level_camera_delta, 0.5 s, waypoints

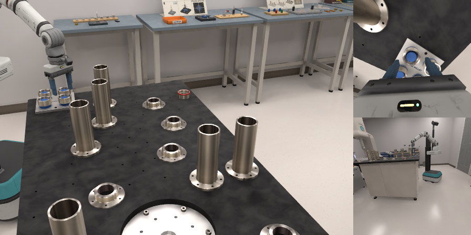R -498 549 1312, 1 100 0, -57 1 -82, 70. Base. Camera 1420, 0 46 89, 100 1 0

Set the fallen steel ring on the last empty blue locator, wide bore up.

R478428509 B500500500
